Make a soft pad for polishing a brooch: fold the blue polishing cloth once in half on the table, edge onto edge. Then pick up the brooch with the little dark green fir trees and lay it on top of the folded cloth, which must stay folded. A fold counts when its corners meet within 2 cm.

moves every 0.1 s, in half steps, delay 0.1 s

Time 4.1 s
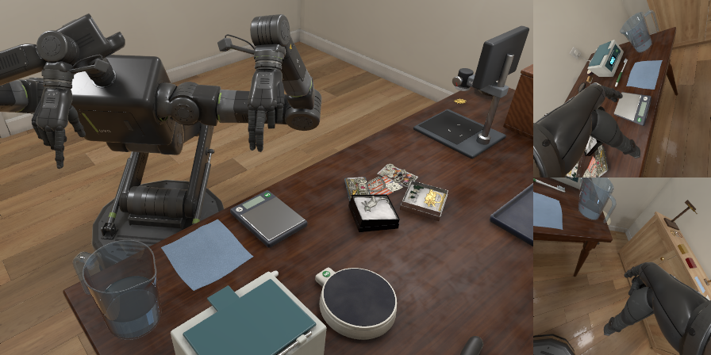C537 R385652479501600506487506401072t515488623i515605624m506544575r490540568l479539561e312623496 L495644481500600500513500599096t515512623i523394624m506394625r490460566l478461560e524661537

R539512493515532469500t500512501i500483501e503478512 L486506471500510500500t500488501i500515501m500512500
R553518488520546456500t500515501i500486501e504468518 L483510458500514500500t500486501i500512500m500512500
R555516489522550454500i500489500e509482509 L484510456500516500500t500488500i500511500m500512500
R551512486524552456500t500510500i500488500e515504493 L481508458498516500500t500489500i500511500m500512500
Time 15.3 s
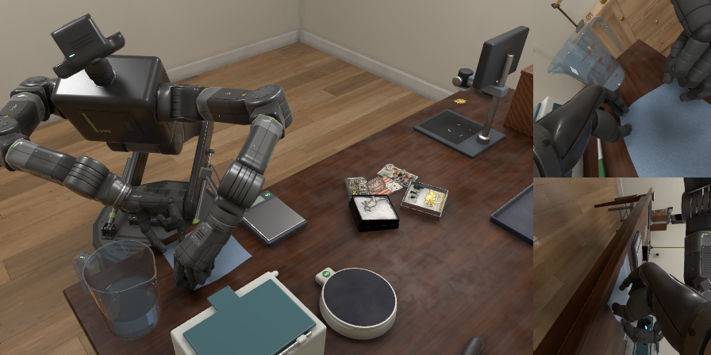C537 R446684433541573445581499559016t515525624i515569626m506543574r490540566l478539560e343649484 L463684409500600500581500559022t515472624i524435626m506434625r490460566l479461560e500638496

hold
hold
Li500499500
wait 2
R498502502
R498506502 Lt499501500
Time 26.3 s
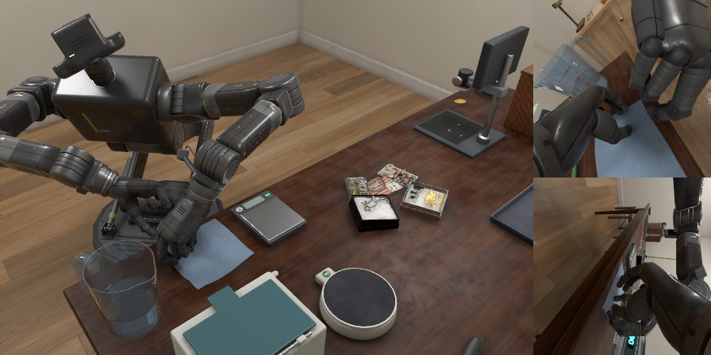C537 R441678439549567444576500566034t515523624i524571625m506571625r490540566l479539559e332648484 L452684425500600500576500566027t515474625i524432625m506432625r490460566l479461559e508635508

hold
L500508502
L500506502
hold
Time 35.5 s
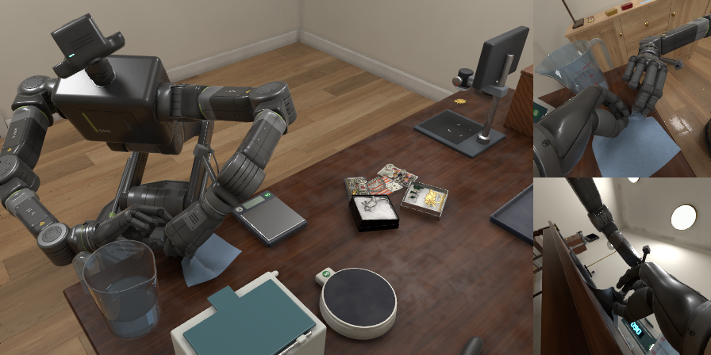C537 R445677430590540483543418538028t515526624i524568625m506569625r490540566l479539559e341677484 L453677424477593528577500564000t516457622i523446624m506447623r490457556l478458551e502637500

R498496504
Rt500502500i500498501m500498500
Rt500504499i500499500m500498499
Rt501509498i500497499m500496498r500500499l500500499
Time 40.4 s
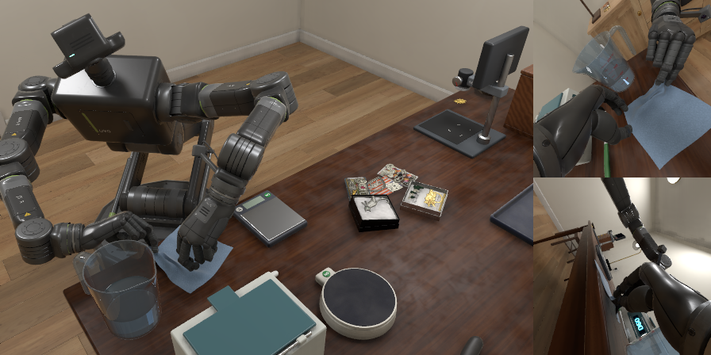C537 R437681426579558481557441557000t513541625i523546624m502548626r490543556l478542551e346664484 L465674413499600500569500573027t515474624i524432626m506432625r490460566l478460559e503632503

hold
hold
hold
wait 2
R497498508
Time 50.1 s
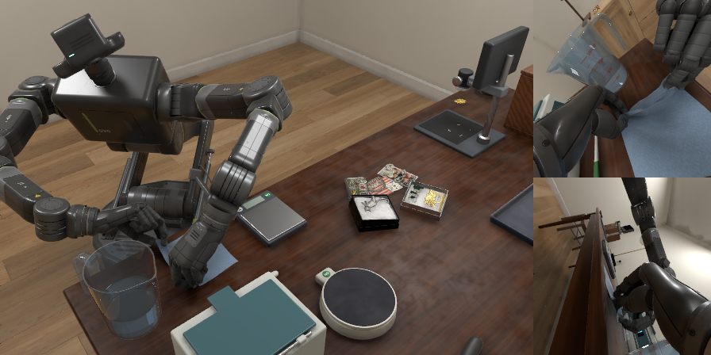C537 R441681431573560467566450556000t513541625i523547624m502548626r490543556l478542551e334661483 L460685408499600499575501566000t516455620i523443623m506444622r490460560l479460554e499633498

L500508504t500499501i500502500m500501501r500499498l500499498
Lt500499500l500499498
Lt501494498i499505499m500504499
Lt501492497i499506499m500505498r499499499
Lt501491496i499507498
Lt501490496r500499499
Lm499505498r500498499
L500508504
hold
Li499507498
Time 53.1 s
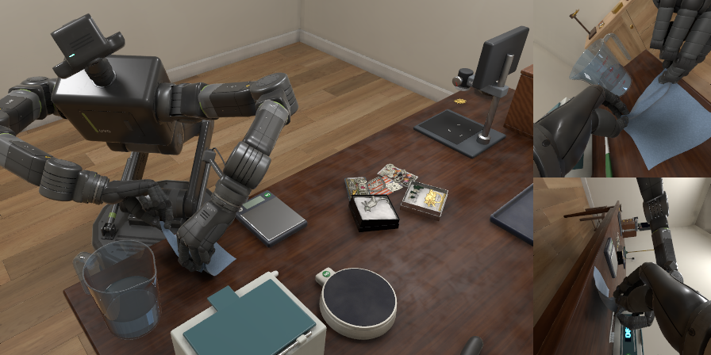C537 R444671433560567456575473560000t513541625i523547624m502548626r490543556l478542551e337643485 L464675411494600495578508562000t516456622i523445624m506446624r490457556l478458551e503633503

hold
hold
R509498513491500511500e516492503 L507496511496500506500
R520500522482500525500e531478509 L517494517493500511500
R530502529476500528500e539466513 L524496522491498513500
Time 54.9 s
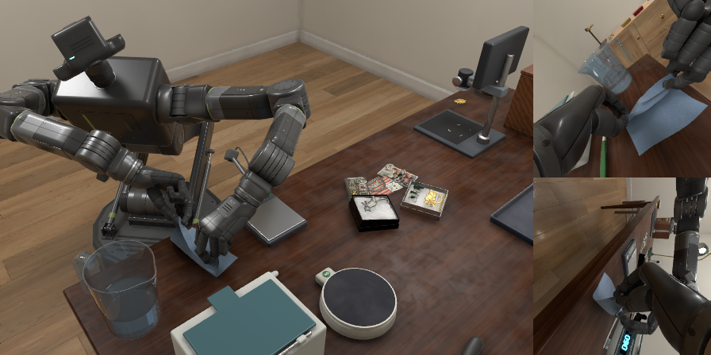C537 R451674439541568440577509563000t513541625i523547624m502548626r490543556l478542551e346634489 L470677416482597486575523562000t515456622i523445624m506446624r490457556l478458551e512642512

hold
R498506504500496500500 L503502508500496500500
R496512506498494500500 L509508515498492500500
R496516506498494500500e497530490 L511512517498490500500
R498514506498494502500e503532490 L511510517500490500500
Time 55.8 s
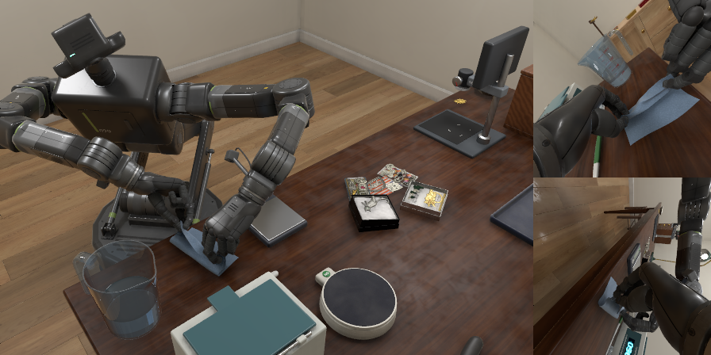C537 R451679440543568441574510566000t513541625i523547624m502548626r490543556l478542551e345640487 L473681420484598485570521568000t515456622i523445624m506446624r490457556l478458551e516643517

R499504506498498500500 L503502506
hold
R498498502
hold
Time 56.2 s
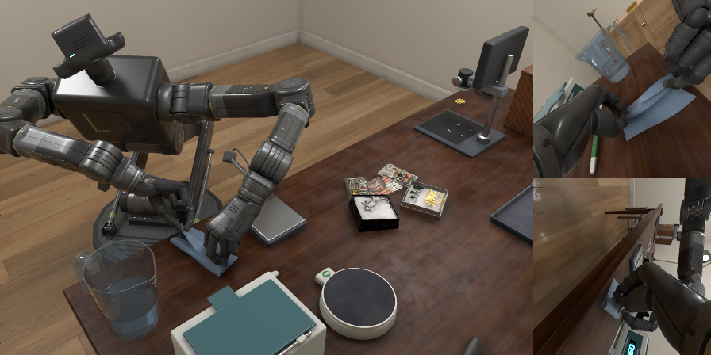C537 R451681441544568441574510567000t513541625i523547624m502548626r490543556l478542551e345642486 L474682421487598487569518570000t515456622i523445624m506446624r490457556l478458551e516643518

hold
hold
hold
R496496502
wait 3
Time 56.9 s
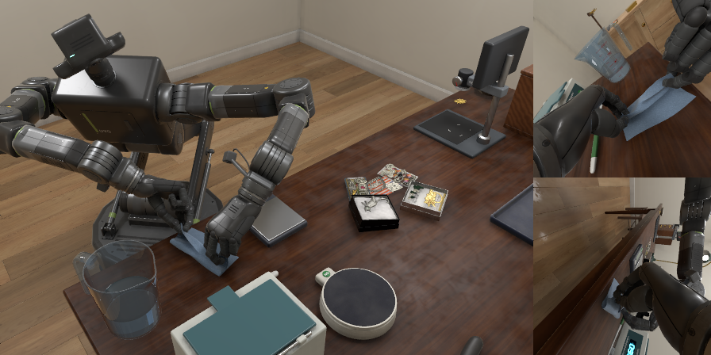C537 R451681441544568441574510567000t513541625i523547624m502548626r490543556l478542551e344642486 L474682421487598487569518570000t515456622i523445624m506446624r490457556l478458551e516643518

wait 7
Lt501492497i499506498m500504498r500501501l500500501
Lt500501500i500500499m500498500r500502504l500500503
Lt500510502i501495500m501494501r500501506l501503506
Lt499511503i501495501m501493502r500502508l500502504
Lt499511502i501495501
Lt500505501l500500502
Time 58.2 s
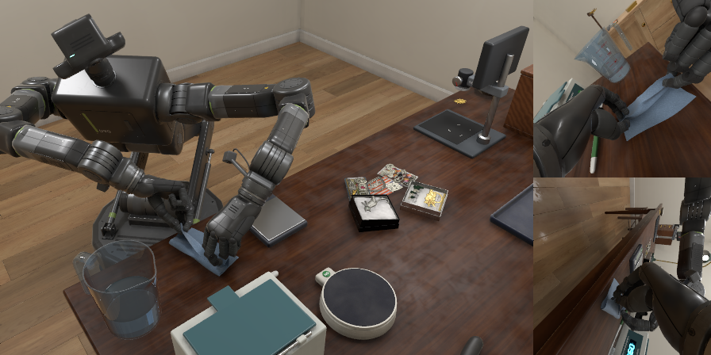C537 R451681441544568441574510567000t513541625i523547624m502548626r490543556l478542551e344642486 L474682421487598487569518570010t515465624i524440625m507440625r490459563l478461556e516643518

L498492504t500505500i500496500m500496500r500500502
L498488504t500501500i500499500m500499499
L496484502504498496500t500506500i500494501m500494500l501500502
L494484499509496493500t500501500i500499500m500499500
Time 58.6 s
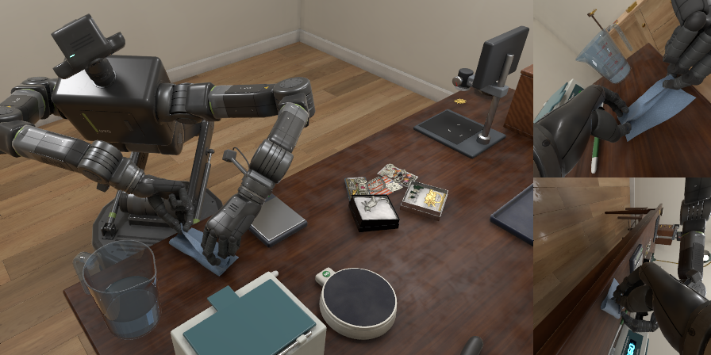C537 R451681441544568441574510567000t513541625i523547624m502548626r490543556l478542551e344642486 L474681421487598487569518570018t515470624i524437625m507437625r490460566l478461558e516643518

L492486497511496489500t500506500i500493500m500493500
L492488497509494489500t500501500i500499500m500499500
L490490497511494487500t500506500i500494500m500494500
L488494497513494487500t500509500i500492500m500492500
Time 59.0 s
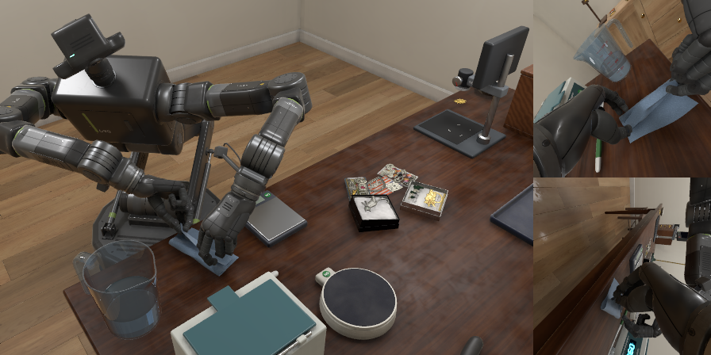C537 R451681440544568441574510567000t513541625i523547624m502548626r490543556l478542551e344642486 L473679420494600494567508574027t515474624i524432625m507432625r490460566l479461559e513639515

L488496499511496491500
hold
hold
hold
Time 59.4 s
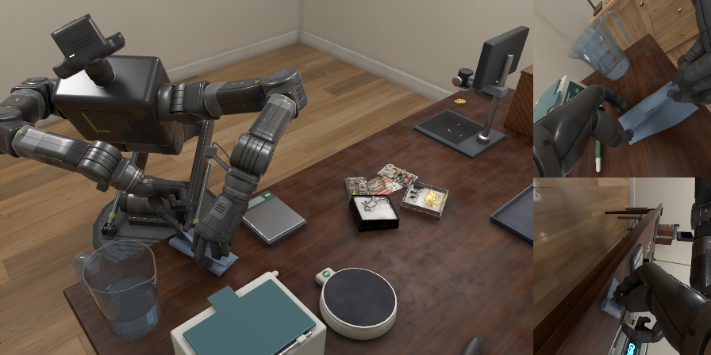C537 R451681440544568441574510567000t513541625i523547624m502548626r490543556l478542551e344642486 L472679420500600500565500576043t515482624i524424625m507424625r490460566l479461559e510634512

hold
hold
L493498511500490498500t500499500
L486498521502482498500
L480500524502486498500
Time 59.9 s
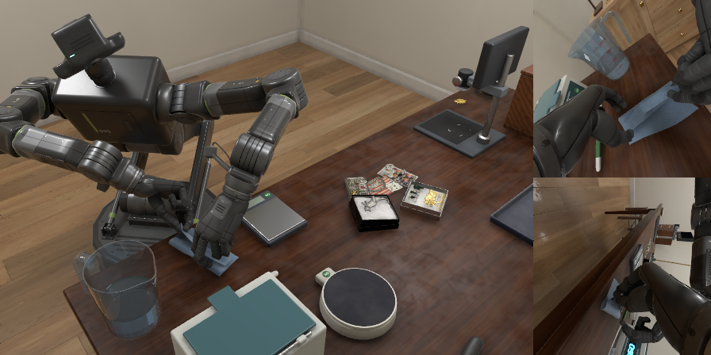C537 R451681440544568441574510567000t513541625i523547624m502548626r490543556l478542551e345642486 L471679421500600500564500577044t515483624i524424625m507424625r490460566l479461559e510634512

L480504522
L485508517
L491508513
L499506512
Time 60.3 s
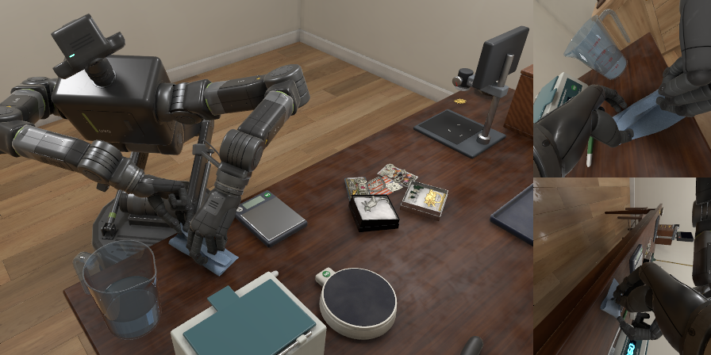C537 R451681441544568441574510567000t513541625i523547624m502548626r490543556l478542551e344642486 L468680425501600501559499581043t515482624i524424625m507424625r490460566l479461559e511634515

L505502514
L509500517
L509498517
L509494515
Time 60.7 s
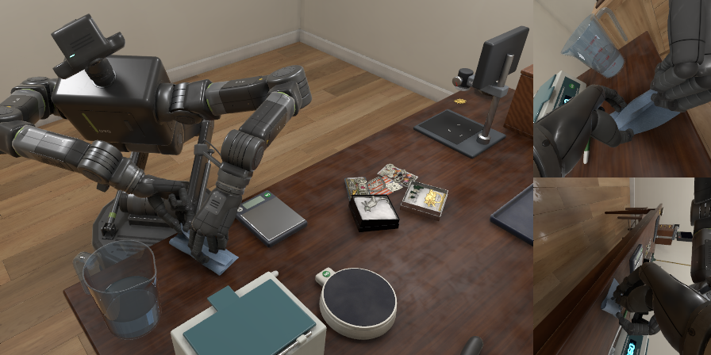C537 R451681441544568441574510567000t513541625i523547624m502548626r490543556l478542551e345642486 L469682427501600501559499581043t515482624i524424625m507424625r490460566l479461559e513635517

L509490513t500498500i500502500m499502500
R500496502 L511488511t501495500i499502500r500500499
R502496504498500502500 L513484511t500498500i500502500m500502500r500500499
R501494506 L513484509t500497500i500502500m500502500
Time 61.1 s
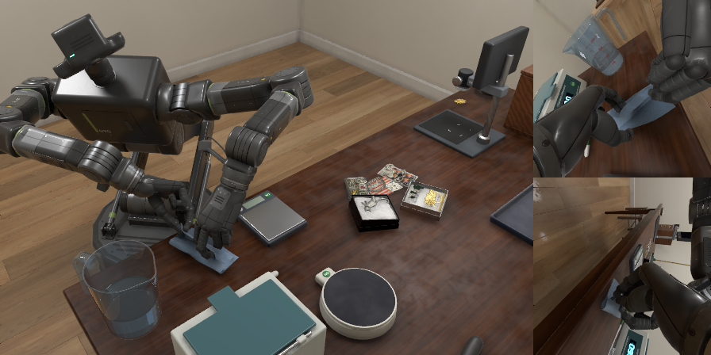C537 R451680440544568441574510567000t513541625i523547624m502548626r490543556l478542551e345642486 L471681429501600501559499581040t515480624i524425625m506425625r490460566l479461559e515637520

R503494508496498502500 L515486511t501492498i500505499m500505499r500500498l500500498
R503496508496496502500 L517490511t500498500i500504500m500504500r500500501l500501500
R503496508496496502500 L517494513t500495499m500503499r499500500l500501500
R501496506498498502500 L511498509t499502501m500500501r500500501l500500501
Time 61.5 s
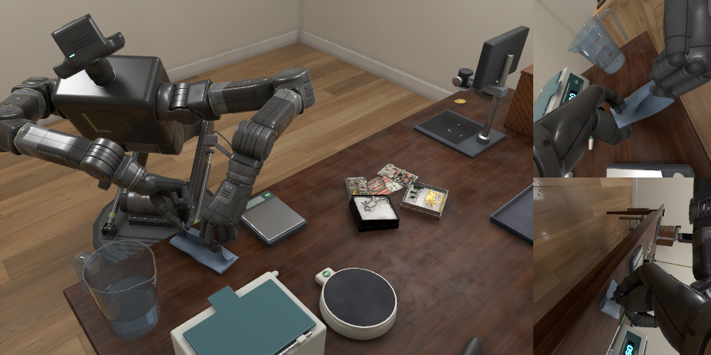C537 R452680441544567440573513567000t513541625i523547624m502548626r490543556l478542551e346641486 L474679431501600501559499581029t516474623i524430625m506430625r490460565l479461558e516638522

Lt500497500i500502500m500502500
L500496502t500502501i499500500m500500501
Li500499500
Li500499500m500499500
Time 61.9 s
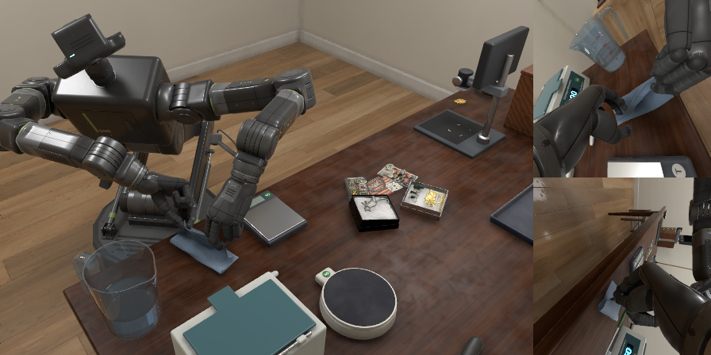C537 R453680442544567440572514568000t513541625i523547624m502548626r490543556l478542551e346641487 L476679432501600501559499581028t515474624i523431625m506431625r490460566l478461559e517639523

hold
L498496500
L493496489502502498500
L488496475502506496500t500502500i500499500m500498500
L491498469
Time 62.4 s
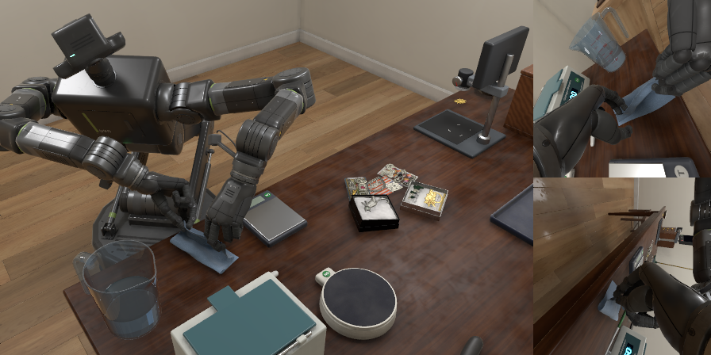C537 R453680442544567440572514568000t513541625i523547624m502548626r490543556l478542551e346641487 L476678430501600502560498580031t515476625i524430625m506430625r490460566l478461559e516638522

L501502470m500499500
L510508479i500499500
L513512489
L510512499500500500500
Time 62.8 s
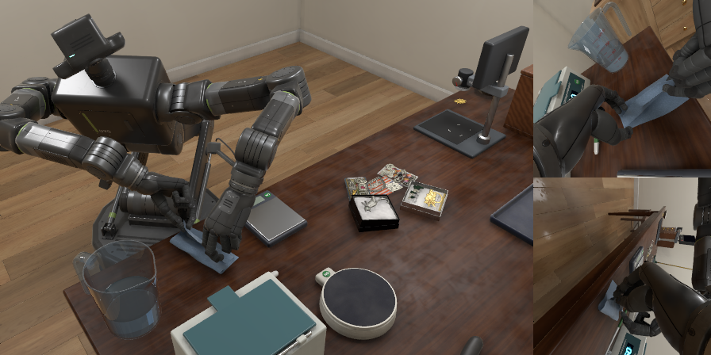C537 R452680442544567440572514568000t513541625i523547624m502548626r490543556l478542551e346641487 L476680424502600502561497579034t515477625i524429625m506429625r490460566l479461559e512635516

L509508509t500498500i500502500m500502500
L511504515t500494499
R500498504498500500500 L513500517t500497500
R502500504498498502500 L513496515t500497500i500501500m500501500
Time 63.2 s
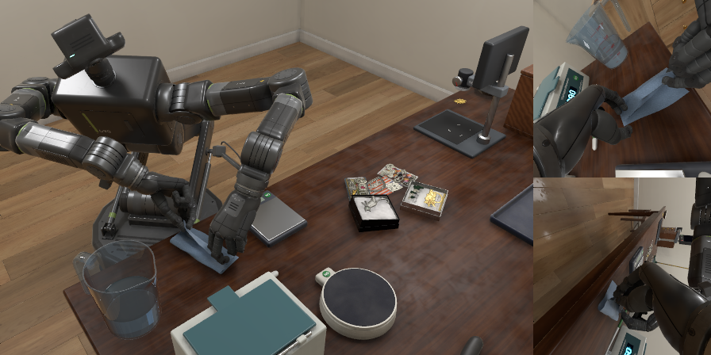C537 R452680442544567440572514568000t513541625i523547624m502548626r490543556l478542551e346641487 L479682426502600502561497579029t515474624i524430625m506430625r490460566l479461559e513637517

R502502504496498502500 L513496515t501493498i500504499m500504499r500500498l500500499
R502502504496498502500 L513498515t500498500i500505500m500505500r500500501l501500500
R501502506 L511498515t500496500i500502500m500502500r499500500
R504500504498498502500 L509500513502500498500t499502501r500500501l500500501
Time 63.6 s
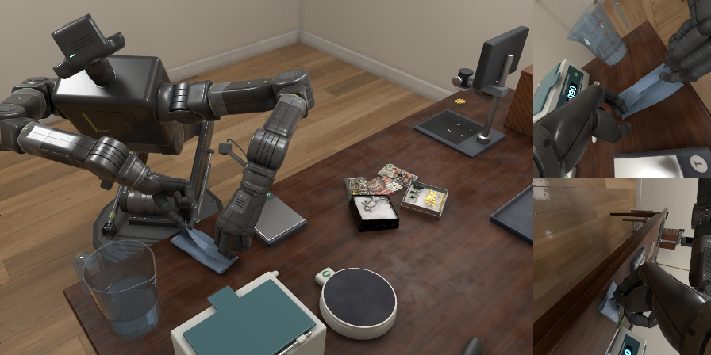C537 R453681442544566439571516569000t513541625i523547624m502548626r490543556l478542551e347641487 L482682428502600502561497579021t516470624i524434625m506434625r490460566l479461559e515639520

R504500504498498502500 L507502511506500497500t500501500i500501500m500501500
R502502504498498502500e508514499 L509502511t500495498i500504499m500504499r500500499l500500499
R501502506496498502500e506518497 L511498515t500499500i500501500m500502500r500500501l501500500
Re506516497 L511490515500500498500t500498500r500499500
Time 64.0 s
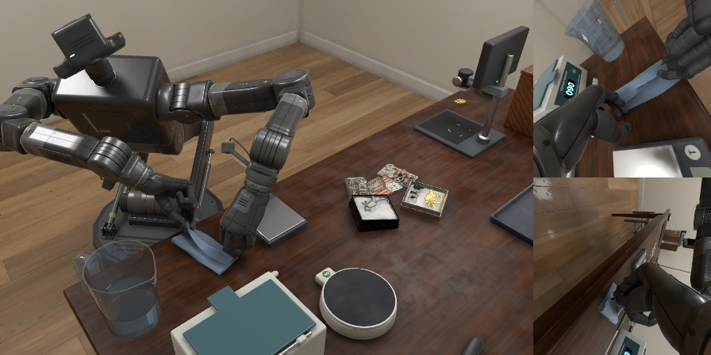C537 R454681443544566439570518569000t513541625i523547624m502548626r490543556l478542551e348641487 L484683430504600505561494579017t515468623i524436625m506436625r490460566l479461559e516639520

L505478512t500497500i500501500m500501500r500499498l500500498
L491462509496500502500t500502500i500500501m500499500r499500500l500500501
L477454506494500503500t500505500i500498500m500497500r500501501l500500501
L458456500496500504500t500506501
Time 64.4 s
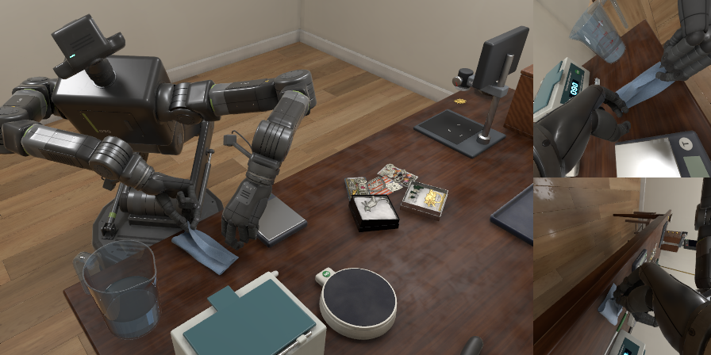C537 R454682443544565438570519569000t513541625i523547624m502548626r490543556l478542551e348643486 L484678432503600503561495579017t515468624i524436625m506436625r490460565l479461559e517640522

L448466496i500498500
L460482497
hold
hold
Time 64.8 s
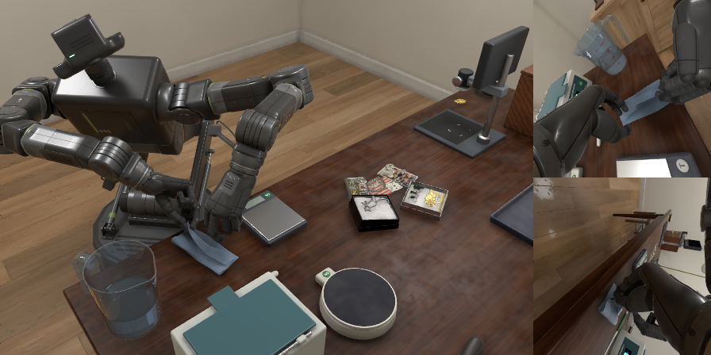C537 R454682443544565438570519569000t513541625i523547624m502548626r490543556l478542551e348643486 L476673431502600503561497579024t515473624i524434625m506434625r490460566l479461560e515636521

hold
hold
L470500501500508498500t500504500i500496500m500496500
L444508499502516498500t500502500i500498500m500498500
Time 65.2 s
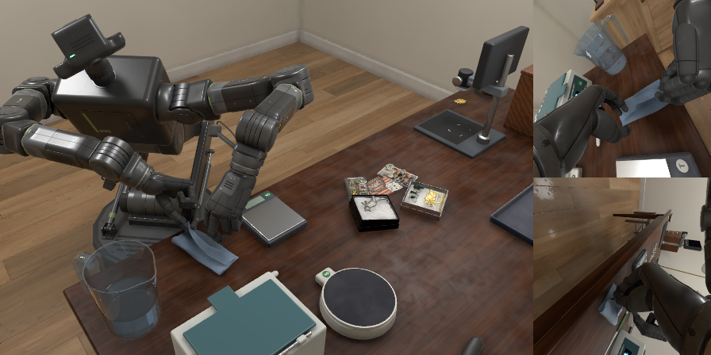C537 R454682443544565438570519569000t513541625i523547624m502548626r490543556l478542551e348643486 L476673431502600503561497579024t515473625i524434625m506433625r490460566l479461560e515636521

L430516500502518498500t500507500i500493500m500493501
L440522501500512500500t500502500i500498500m500498500
L461524505t500507500i500494500m500494500
L485524507i500496500m500496500
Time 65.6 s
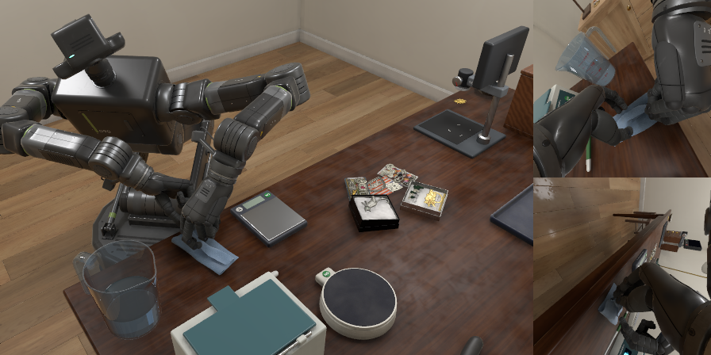C537 R454682443544565438570519569000t513541625i523547624m502548626r490543556l478542551e348643486 L464677431504600503569495572035t515478625i524428626m506428625r490460566l479461560e512633517

L499522508m500496500
L503518506
L509510511500502500500
L513504513500500500500
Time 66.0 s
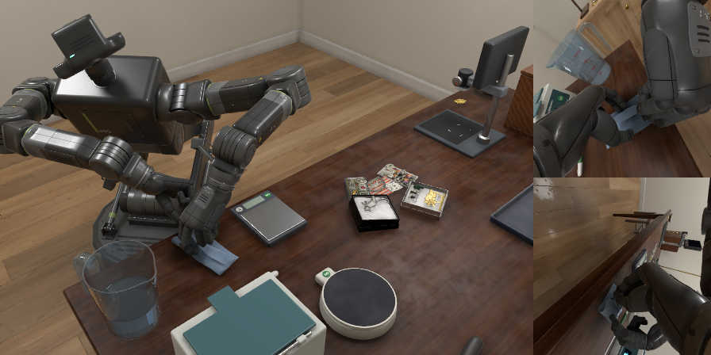C537 R454682443544565438570519569000t513541625i523547624m502548626r490543556l478542551e348643486 L464682432503600503569496572043t515482625i524424626m506424625r490460566l479461560e513634517

L517498515500496500500
L517498513500492500500t500499500i500501500m500501500
L520498504500490500500
L523496494500486500500m500502500
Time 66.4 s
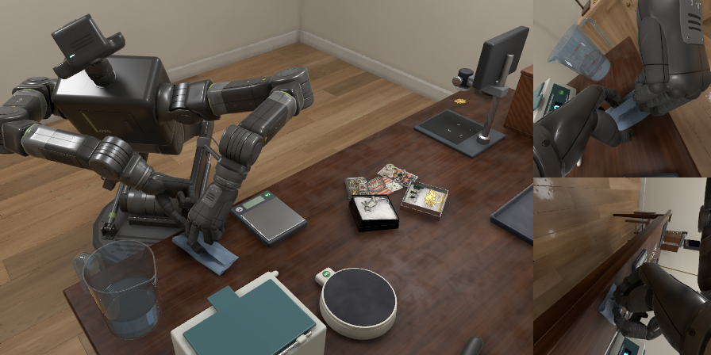C537 R454682443544565438570519569000t513541625i523547624m502548626r490543556l478542551e348643486 L467682434503600503567496574043t515482624i524424626m506424625r490460566l479461560e515637520

L523496488500486498500t500499500i500501500
L521496486500488498500t500498500i500502500m500502500
L521496484500492500500t500495500i500503500r500499499l500500499
L522498482500494500500t500498500m500502500
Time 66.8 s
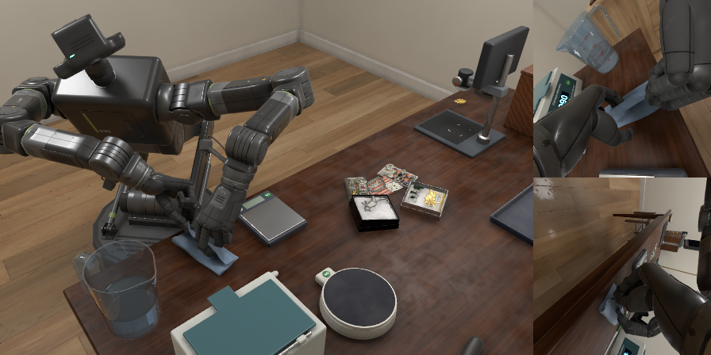C537 R454682443544565438570519569000t513541625i523547624m502548626r490543556l478542551e348643486 L472682431503600504560495580039t515480625i524426626m506426625r490460566l479461560e515637520

L521498484t500496500i500502500
L519496486t501491498i500505499m500505499r500500498l500500498
L513496491t500499500i500501500m500501500r500500501l500500501
Lt500502500
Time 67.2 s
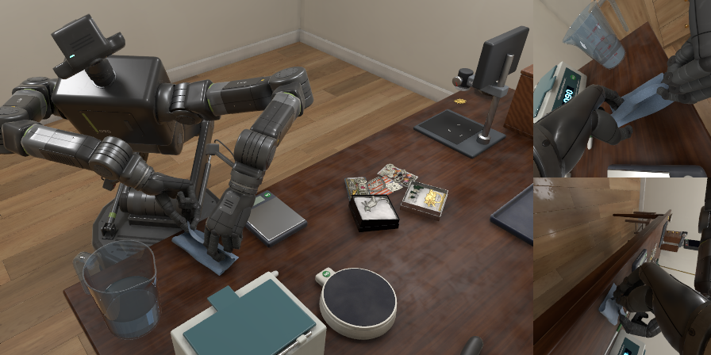C537 R454682443544565438570519569000t513541625i523547624m502548626r490543556l478542551e348643486 L476682428503600504559495581028t516473624i524430625m506430625r490460565l478461558e514637519

hold
Li500499500
hold
L500496504t500498500i500502500m500501500
L505498506t500493499i500504499m500503499r500500498l501500498
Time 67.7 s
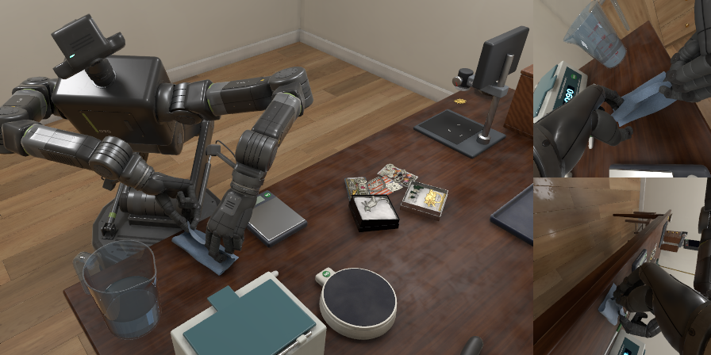C537 R454682443544565438570519569000t513541625i523547624m502548626r490543556l478542551e348643486 L477682427503600504559495581034t515477624i524429625m506429625r490459566l478461560e514636518

L509498509t500496500i500504500m500504500r500501500l501500500
L511498509t500496500i500502500m500502500r500500499l500500499
L509496509t500501501r500500501l500500501
L507496509502500498500t500501500
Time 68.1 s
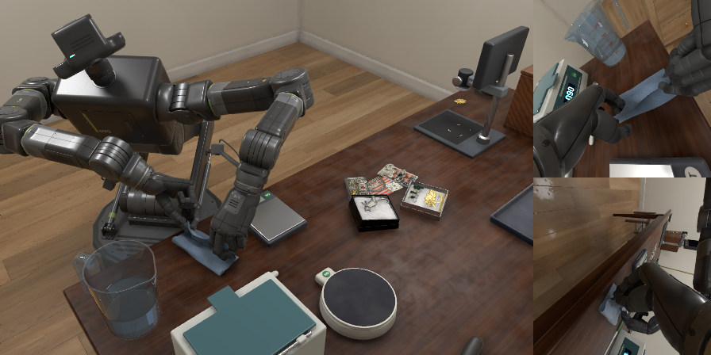C537 R454682443544565438570519569000t513541625i523547624m502548626r490543556l478542551e348643486 L479683428503600504559495581025t515472624i524433625m506432625r490460566l479461559e515637519

L507496509t500494498i500504499m500504499r500500499l500500499
L509498511t500498500i500502500m500501500r499500500l501500500
L509500513t500498500i500501500r499500500
L507500513t501492498i499503499m500503499r500500498l500500499
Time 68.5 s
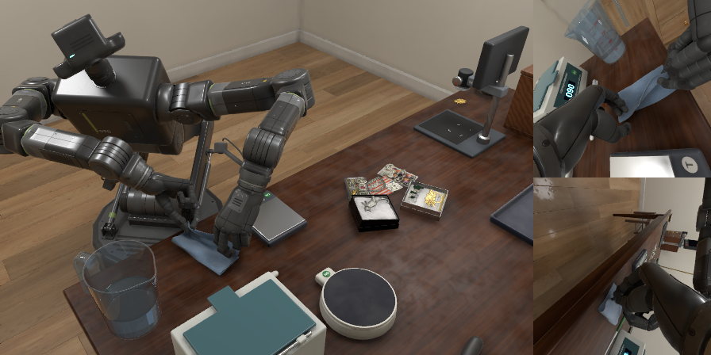C537 R454682443544565438570519569000t513541625i523547624m502548626r490543556l478542551e348643486 L481683430503600505559494581020t515470624i524435625m506434625r490460566l479461559e516638520

L505498510t500501500i500499500m500499500r501500500l500500501
Lt500495499i500503500m500503500r500500499l500500499
Lt499505502i501499501m500500501r500500501l500500501
Lt500499500i500501500m500501500
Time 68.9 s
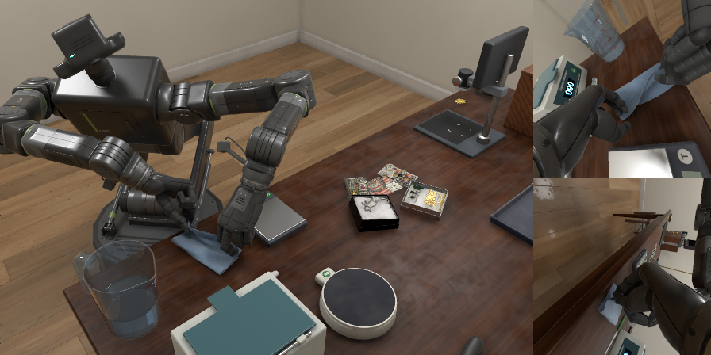C537 R454682443544565438570519569000t513541625i523547624m502548626r490543556l478542551e348643486 L482683431503600505559494581016t516467623i524436625m506435625r490460565l479461559e517640522

Lt500504501i500499500m500500501r500500501
Rt504519493
R498494502t503513495i499498499m503495496r500499502l500499501
R498492502502500498500t502506498i500502500m503499498r500499504l501499503
R498492502513498491500t502494499i501511501m503508499r500498508l501497506
R498494502526496482500t501498500i500505501m502504500r500499505l501498507
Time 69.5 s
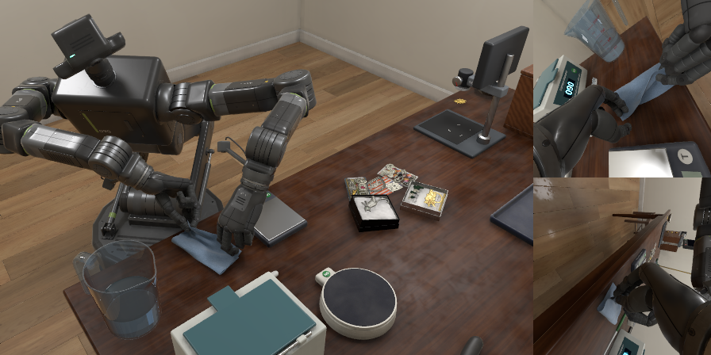C537 R454681443544566439570518570000t514542624i524550625m505551626r490542559l478541553e348643486 L482683431503600505559494581020t515470624i524436625m506435626r490460566l478461560e517640522

R498494498530496476500t501492500i500510500m501509499
R496494496530498474500t500489500i500511500m501511500r500500502
R496498498528500474500t500490500m500510500r500500502l500500501
R496500500526502474500r500500502l500500501
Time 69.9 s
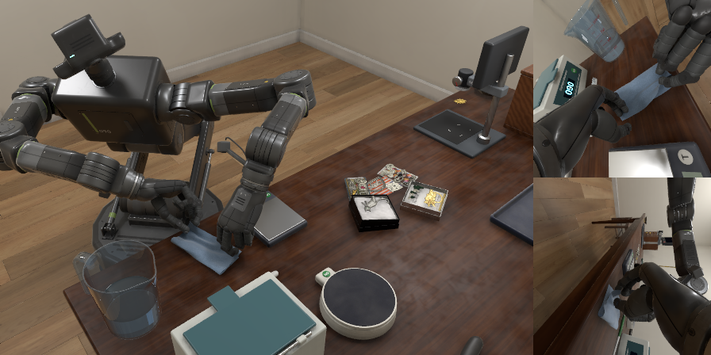C537 R455680443556569454569492572015t515532624i524562625m507562625r490541564l479539559e346652484 L482683431503600505559494581020t515470624i524436625m506435626r490460566l478461560e517640522

R502502502522502476500e498540496
R507502507520500480500r500499501
R511504511513500487500
R513504517
